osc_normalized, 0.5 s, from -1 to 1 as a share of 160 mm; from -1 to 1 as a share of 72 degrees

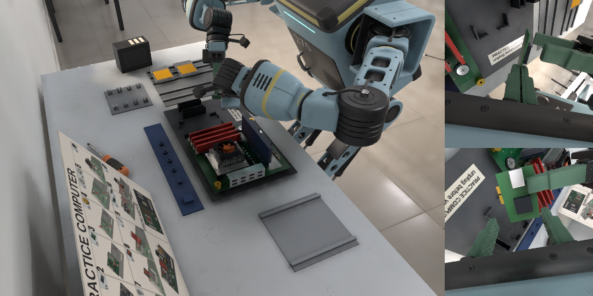R 450 13 119, 30 64 -70, 29 64 71, 66. L 432 71 119, -29 -64 -71, -30 -64 70, 1. Base. Camera 811 910 732, -29 -69 -66, -92 40 -2

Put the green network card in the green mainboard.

[-0.004, -0.226, 0.080, 0.000, 0.000, 0.000, -0.27, -0.119, 0.142, 0.155, 0.003, -0.007, -0.013, 1.00, 0.000, 0.000, 0.000]
